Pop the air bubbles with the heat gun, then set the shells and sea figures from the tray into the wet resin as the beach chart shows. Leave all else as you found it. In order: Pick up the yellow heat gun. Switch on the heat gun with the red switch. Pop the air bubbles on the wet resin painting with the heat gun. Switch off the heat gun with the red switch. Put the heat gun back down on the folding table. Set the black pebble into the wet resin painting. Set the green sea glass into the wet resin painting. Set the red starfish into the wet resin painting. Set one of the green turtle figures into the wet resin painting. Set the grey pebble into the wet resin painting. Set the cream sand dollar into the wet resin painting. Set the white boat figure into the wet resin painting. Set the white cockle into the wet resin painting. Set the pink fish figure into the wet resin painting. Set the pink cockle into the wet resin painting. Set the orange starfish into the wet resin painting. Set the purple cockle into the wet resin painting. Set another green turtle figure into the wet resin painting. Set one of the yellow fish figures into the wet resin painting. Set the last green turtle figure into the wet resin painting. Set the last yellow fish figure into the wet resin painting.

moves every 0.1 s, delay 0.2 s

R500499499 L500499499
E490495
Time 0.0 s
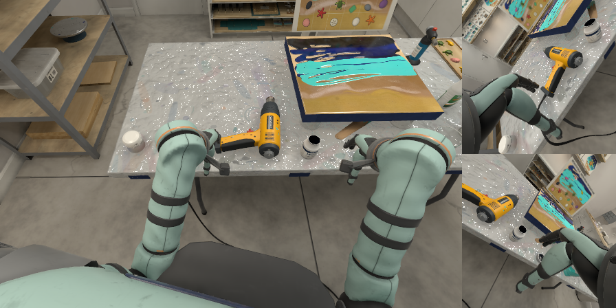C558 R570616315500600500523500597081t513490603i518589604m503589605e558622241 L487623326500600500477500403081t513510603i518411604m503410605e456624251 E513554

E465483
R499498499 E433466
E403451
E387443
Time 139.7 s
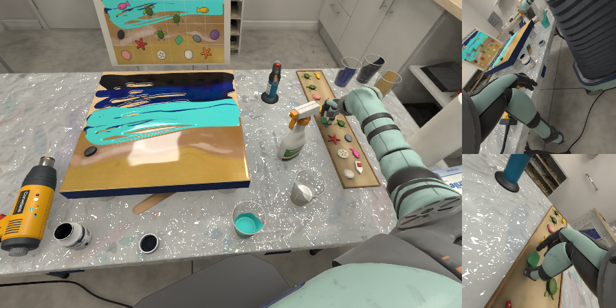C556 R595649391500600500496500600026t513513604i513566605m505536562e597598296 L359628227506600495434500425081t513516600i518405601m503405602e388574162 E475550

Ri500495500
R501499500t500504500i500495500
Rt500503500i500495500
Rt500503500i500495500
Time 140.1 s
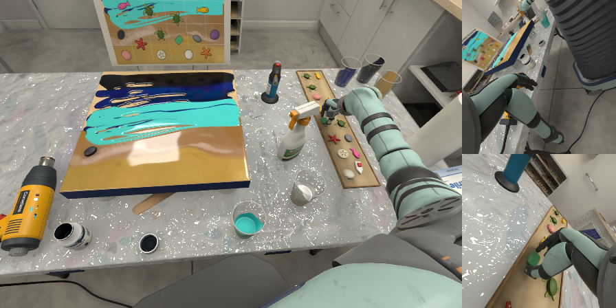C556 R595649391500600500496500600019t513517604i513561605m505536562e597598296 L359628227506600495434500425081t513516600i518405601m503405602e388574162 E475550

Rt500501500i500499500
Rt500503500i500496499
Rt500505499i501495498m500500498
Rt500506499i501494499m500500497
hold
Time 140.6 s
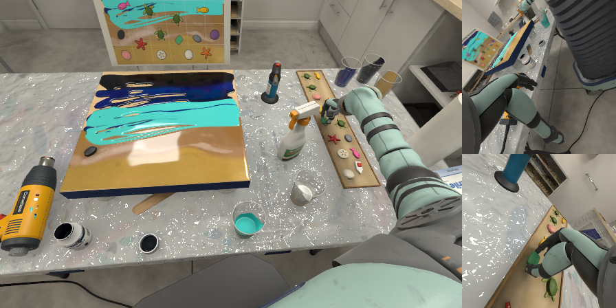C556 R595649392500600500496500600016t513518604i513558605m505536562e597597296 L359628227506600495434500425081t513516600i518405601m503405602e388574162 E475550

Rm500500497
hold
Rm500500498
hold
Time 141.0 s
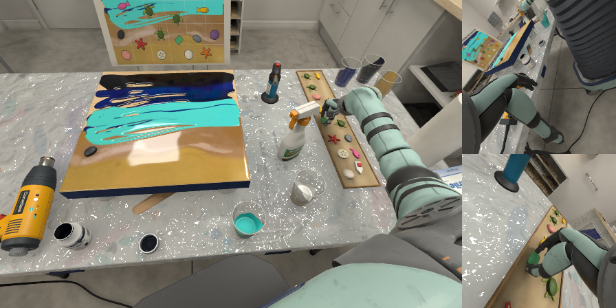C556 R595649392500600500496500600016t513519604i513557605m505536558e597597296 L359628227506600495434500425081t513516600i518405601m503405602e388574162 E475550

R501498499t501505499m500501498
R501496499
R501493499
R500490499
R500487499501499500500e502501499
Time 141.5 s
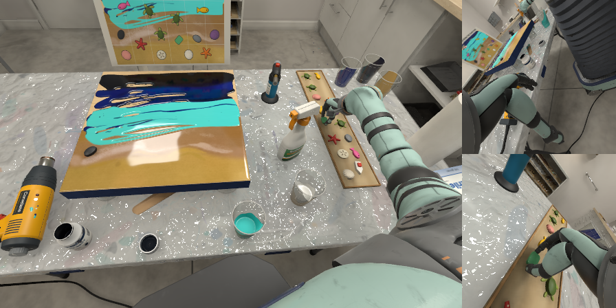C556 R595648391500600500496500600016t513519604i513558605m505537556e597597296 L359628227506600495434500425081t513516600i518405601m503405602e388574162 E475550

R502477498501497500500
R504465496500494500500
R508456495500490500500
R512451494500486500500
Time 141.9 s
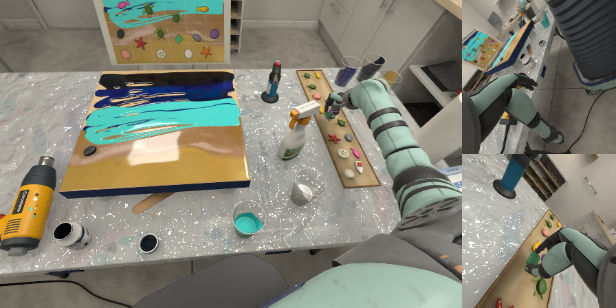C556 R596638391501600501491499600016t513519604i513557605m505537556e601595295 L359628227506600495434500425081t513516600i518405601m503405602e388574162 E475550

R513450493500483501500
R512452491499482501500
R505454490499482500500
R496456488500481500500
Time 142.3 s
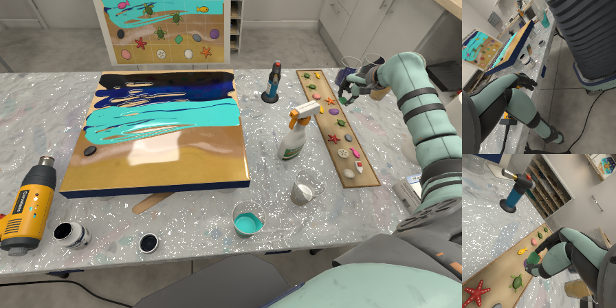C556 R601617388500600501467499595016t513519604i513557605m505537556e609585295 L359628227506600495434500425081t513516600i518405601m503405602e388574162 E475550

R485459486500481501500
R476462484500481501500e504487503
R469465483499481501500
R465467484499481501500
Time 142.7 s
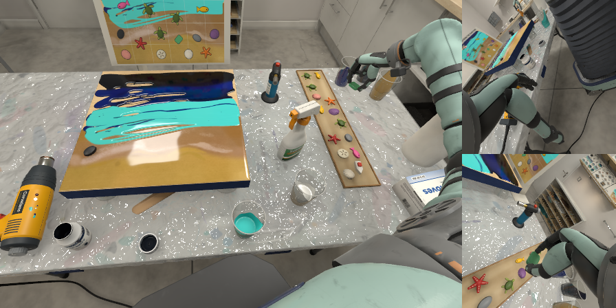C556 R595600382500600502442499582016t513519604i513557605m505537556e612577295 L359628227505600495434500425081t513516600i518405601m503405602e388574162 E475550

R462472485499481500500
R459477487499482500500
R456483488500482501500
R453489488500481502500e488500516
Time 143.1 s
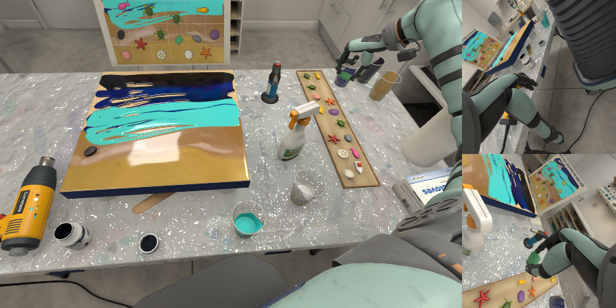C556 R578588376501600501422500562016t513519604i513557605m505537556e612571299 L359628227505600495434500425081t513516600i518405601m503405602e388574162 E475550

R451493489499481502500
R449495489499481501500
R449497487500481501500
R449499485500481501500e478507519
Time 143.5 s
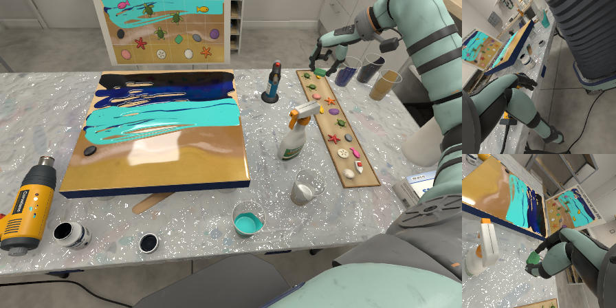C556 R559585372500600501409500541016t513519604i513557605m505537556e609571304 L359628227505600495434500425081t513516600i518405601m503405602e388574162 E475550

R450501485500481501500
R451502485500481501500
R453503484500482501500
R454505482500482501500e470509515
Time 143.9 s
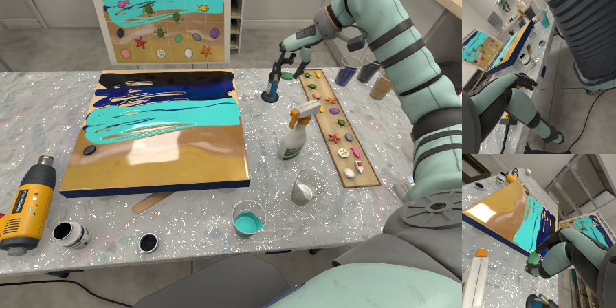C556 R535585365500600501400500510016t513519604i513557605m505537556e597572314 L359627227505600495434500425081t513516600i518405601m503405602e388574161 E475550

R456509479500481501500
R458512477500481501500
R459515475499482501500
R460516474499482501500e469516506
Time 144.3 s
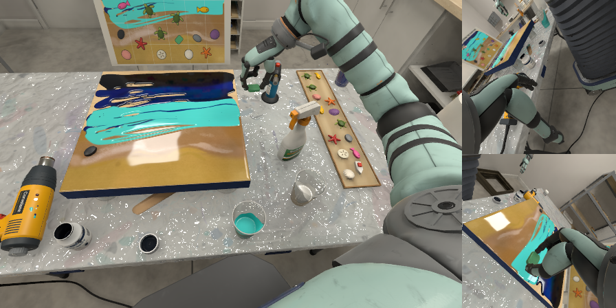C556 R514590357500600501402500481016t513519604i513557605m505537556e585577320 L359628227506600495434500425081t513516600i518405601m503405602e388574162 E475550

R461517474500482501500
R461517475500482501500
R462519477500482500500
R463521479500482500500e461514500
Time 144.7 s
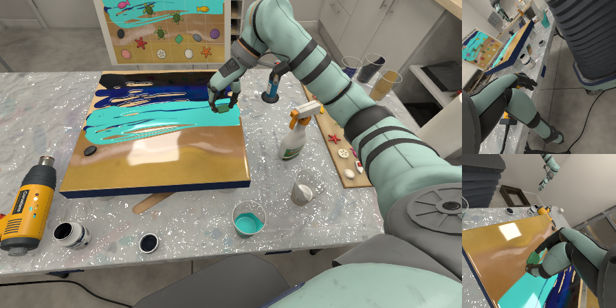C556 R498597347499600500409499458016t513519604i513557605m505537556e574582322 L359628227506600495434500425081t513516600i518405601m503405602e388574162 E475550

R463523481500482501500
R464525482500482501500
R469524485501484501500
R475522488501488501500
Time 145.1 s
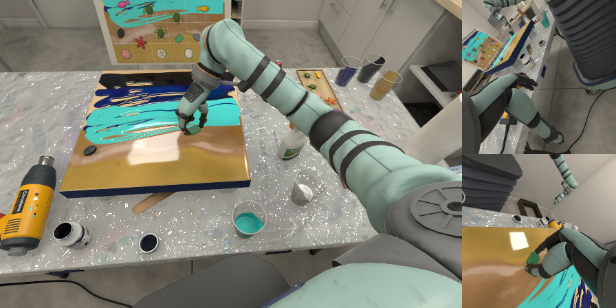C556 R481607338500600499425499434016t513519604i513557605m505537556e558587322 L359628227506600495434500425081t513516600i518405601m503405602e388574161 E475550

R485518491500492500500
R493513494500496500500
R498506498
R501501499501500501500
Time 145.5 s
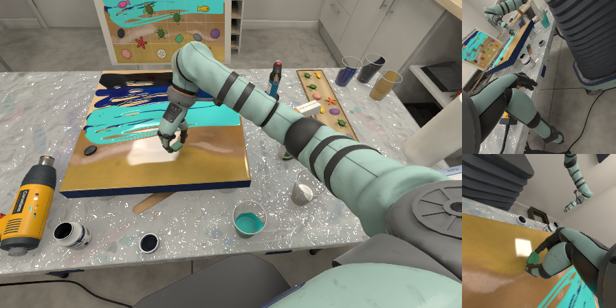C556 R471618334500600499438499422016t513519604i513557605m505537556e544591319 L360628227506600495434500425081t513516600i518405601m503405602e389574161 E475550

hold
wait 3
R502498500
hold
R502499500
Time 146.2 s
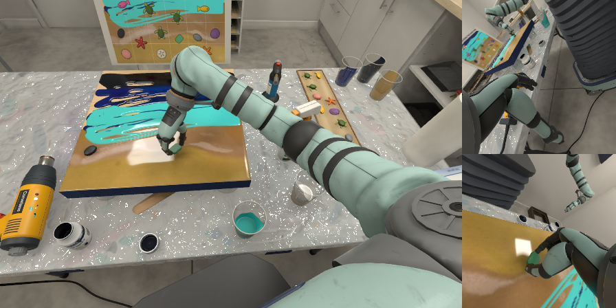C556 R471618333499600500438499422016t513519604i513557605m505537556e544591319 L359628227506600495434500425081t513516600i518405601m503405602e388574161 E475550

hold
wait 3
R502500499
R502502499
R501503499
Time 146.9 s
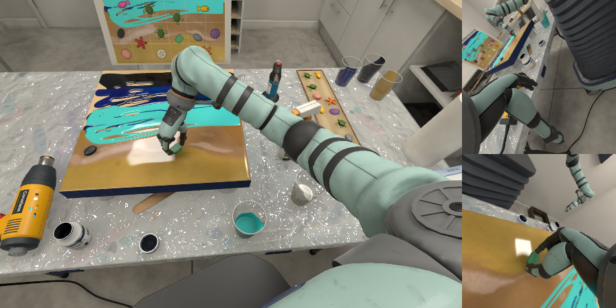C556 R471619334499600500438499422016t513519604i513557605m505537556e545591319 L359628227506600495434500425081t513516600i518405601m503405602e388574161 E475550

R501503499
R501502499
R501501499
R501500499500499500500
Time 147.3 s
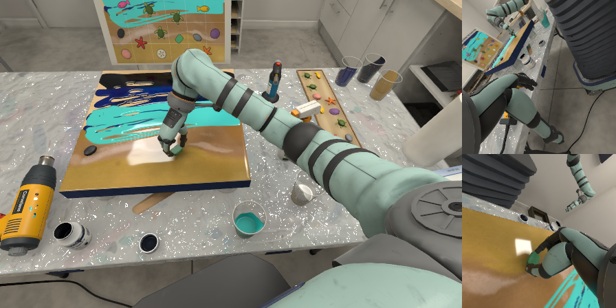C556 R471620333499600500438499422016t513519604i513557605m505537556e545592318 L359628227506600495434500425081t513516600i518405601m503405602e388574161 E475550

hold
R501499499500500500500
hold
hold
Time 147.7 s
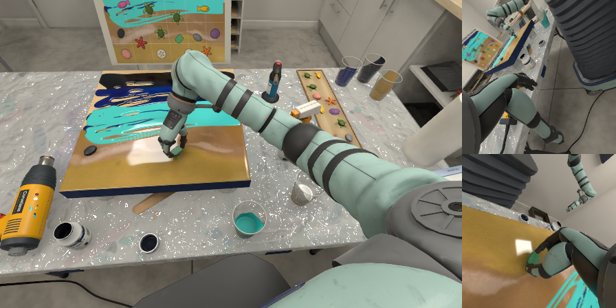C556 R471621333499600500438499422016t513519604i513557605m505537556e544592318 L359628227506600495434500425081t513516600i518405601m503405602e388574161 E475550

Rt500504500i500496499
Rt500501500i500499500
Rt500499500i500501500
Rt500499500i500502500
Rt500498500i500502500
Rt500498500i500502500
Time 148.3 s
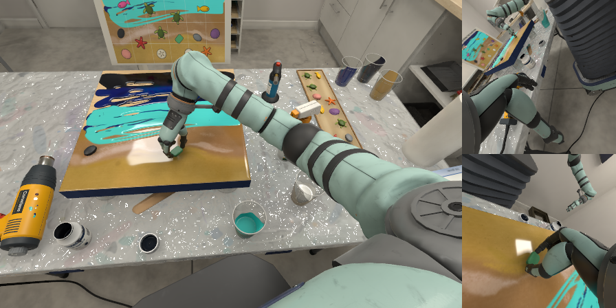C556 R471621333499600500438499422017t513518604i513558606m505537556e544592318 L359628227506600495434500425081t513516600i518405601m503405602e388574161 E475550

Rt500495500i500506500m500500501
Rt500497500i500506500m500499504
Rm500500505
Rt500499500m500500504
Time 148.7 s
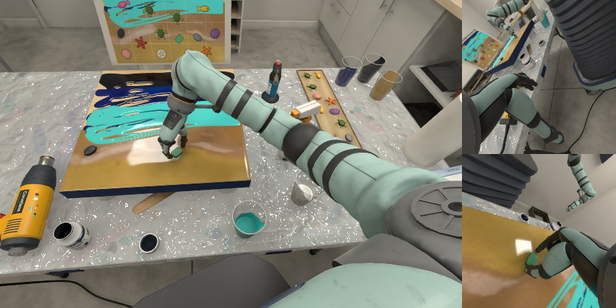C556 R471621333499600500438499422021t513515604i513562606m505537556e544592318 L359628227506600495434500425081t513516600i518405601m503405602e388574161 E475550

Rm500500503
hold
hold
R504492500t500502500i500498500m500500501
R507484501t500506499i500494499m500500499e503495503
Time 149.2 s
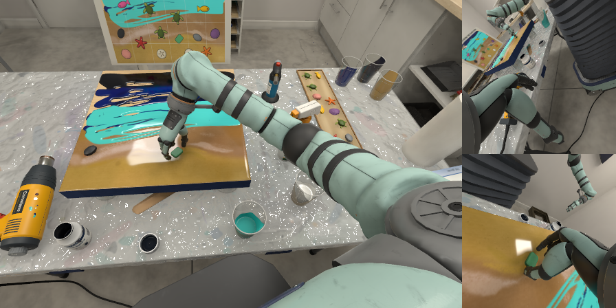C556 R471621333499600500438499422025t513513604i513566606m505537562e544592318 L359628227506600495434500425081t513516600i518405601m503405602e388574161 E475550

R514479505500504500500t500501500i500498500m500500501
R521475509500507500500t500505499i500495499m500500499
R529471513500510500500t500499500i500501500m500500501
R534469516500513500500
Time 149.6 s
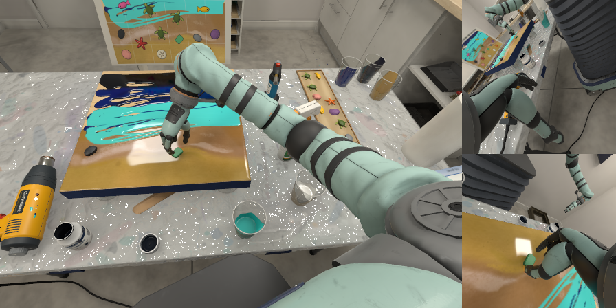C556 R475614335499600500435500424021t513516604i513562605m505537562e550590321 L359628227506600495434500425081t513516600i518405601m503405602e389574162 E475550

R537471518499515500500t500498501
R539473519499516500500e534488503
R540475521500516500500
R540477523500516499500
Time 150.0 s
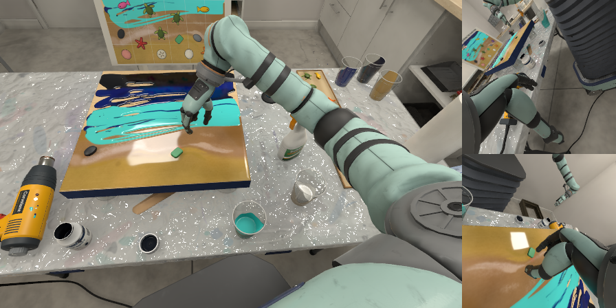C556 R488603341499600500422499437021t513516604i513563605m505537562e562585323 L359628227506600495434500425081t513516600i518405601m503405602e388574162 E475550

R541479523499515499500
R542482524499515500500
R543484524500516500500e527489493
R545485524500516500500
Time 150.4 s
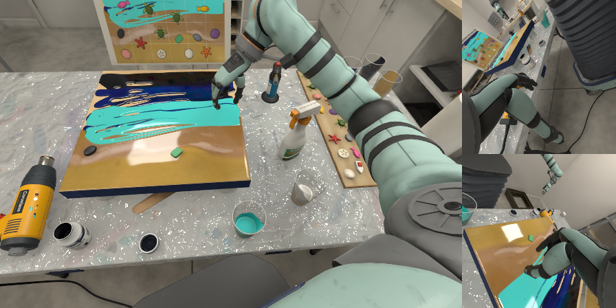C556 R505593351500600500409500458022t513516605i513563605m505537563e577578322 L359628227506600495434500425081t513516600i518405601m503405602e388574161 E475550

R546487523500516500500
R546489521500516499500
R546491518500516499500e522493489
R546494515501516500500
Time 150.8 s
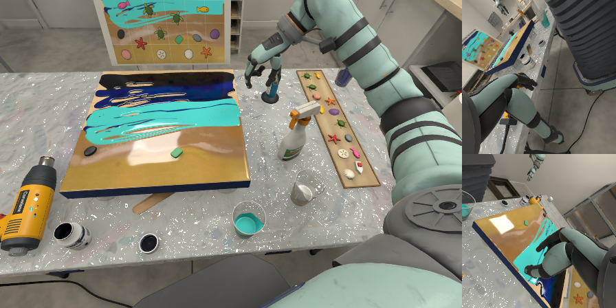C556 R527586363499600500401499484022t513516605i513563605m505537563e593571317 L359628227506600495434500425081t513516600i518405601m503405602e388574162 E475550

R548496513501516500500
R550497511500515499500
R550500508500515499500
R549501505500516499500e520499481
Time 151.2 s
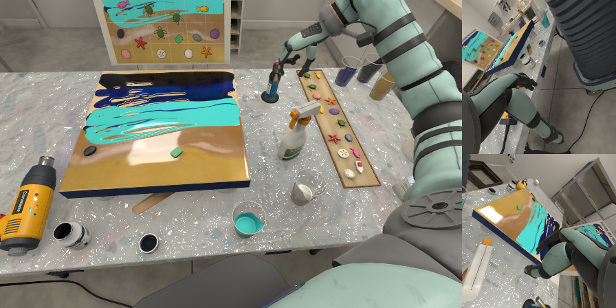C556 R546584369499600501400499506022t513516605i513563605m505537563e601570312 L359628227506600495434500425081t513516600i518405601m503405602e388574161 E475550

R550503502500516499500
R550505501500516499500
R549510500500516500500
R547517499500516500500
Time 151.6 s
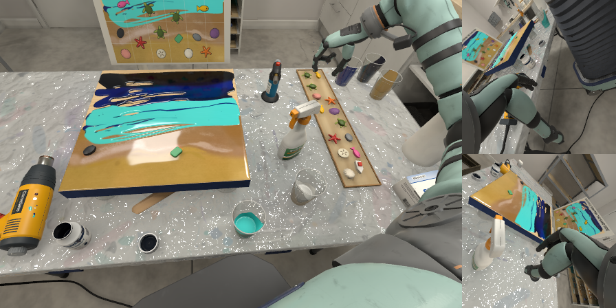C556 R571585372499600501406499533022t513516605i513563605m505537563e612568301 L359627227506600495434500425081t513516600i518405601m503405602e388574161 E475550

R543524499500517499500e507516481
R539530499500517499500
R535534499500516499500
R532538498500517499500
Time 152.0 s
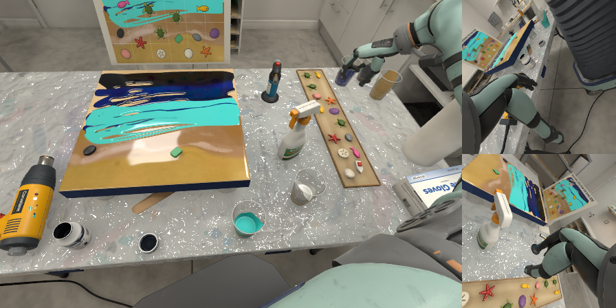C556 R591594372499600501417499556022t513516605i513563605m505537563e616575292 L359628227506600495434500425081t513516600i518405601m503405602e388574162 E475550

R522543497500518499500
R511547496500518499500
R500549495500517499500
R492548495500515500500e486533483
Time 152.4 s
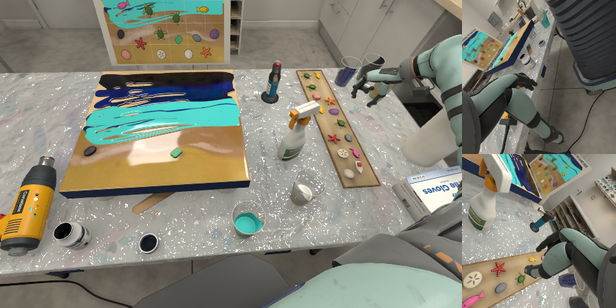C556 R602610372499600501432499573022t513516605i513563605m505537563e615582286 L359628227506600495434500425081t513516600i518405601m503405602e388574162 E475550

R489543495500513500500
R490536496500511500500
R494526497501508500500
R498517498501505499500
